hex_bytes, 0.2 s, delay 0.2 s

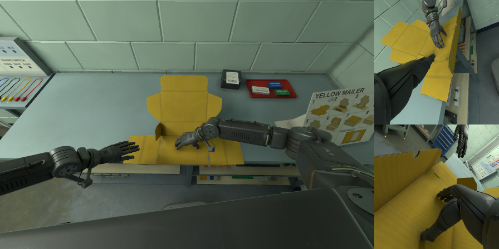R 2 646 289, -3 100 1, -100 -3 -1, 81, tips 12 -11 102, 18 89 104, 3 90 105, -11 90 102, -24 87 86. L -274 575 195, 2 100 2, -75 2 -67, 23, tips 46 -88 62, 23 -120 81, 4 -126 89, -15 -122 82, -33 -103 72. Base. Head -7 56. Camera 1459, 0 83 55, 100 0 0

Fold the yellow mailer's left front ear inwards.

80080080080080080019B80080080080080080080A80181180080080080080080084B8558518128047E9B53800800800800800800800800800800800800800800800800800800800800
